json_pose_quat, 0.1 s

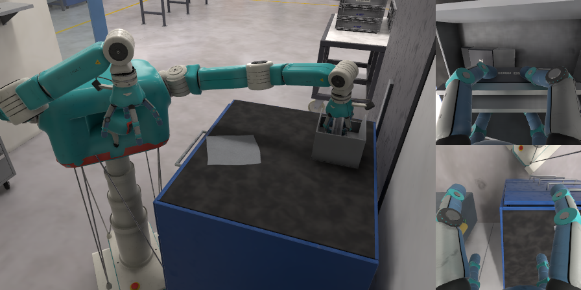R 419 26 219, 0 0 -100, 0 100 0, 126, tips 0 -73 123, 72 0 123, 0 72 123, -72 0 123. L 474 692 82, -12 23 -97, 99 0 -12, 42, tips 0 29 122, 29 0 123, 0 -26 123, -26 0 122. Camera 1213 -86 673, -76 34 -55, 41 91 0
{"right": {"position": [0.419, 0.026, 0.219], "rotation": [0.002, 0.000, -1.000, 0.001], "gripper": 0.126, "thumb": [0.000, -0.073, 0.123], "index": [0.072, 0.000, 0.123], "middle": [0.000, 0.072, 0.123], "ring": [-0.072, 0.000, 0.123]}, "left": {"position": [0.474, 0.692, 0.082], "rotation": [0.126, -0.706, -0.696, -0.039], "gripper": 0.042, "thumb": [0.000, 0.029, 0.122], "index": [0.029, 0.000, 0.123], "middle": [0.000, -0.026, 0.123], "ring": [-0.026, 0.000, 0.122]}}

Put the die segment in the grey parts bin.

{"right": {"position": [0.418, 0.024, 0.219], "rotation": [0.001, 0.000, -1.000, 0.000]}, "left": {"position": [0.473, 0.691, 0.069], "rotation": [0.124, -0.707, -0.696, -0.030], "gripper": 0.027, "thumb": [0.000, 0.002, 0.108], "index": [-0.012, 0.000, 0.096], "middle": [0.000, 0.013, 0.096], "ring": [0.012, 0.000, 0.097]}}
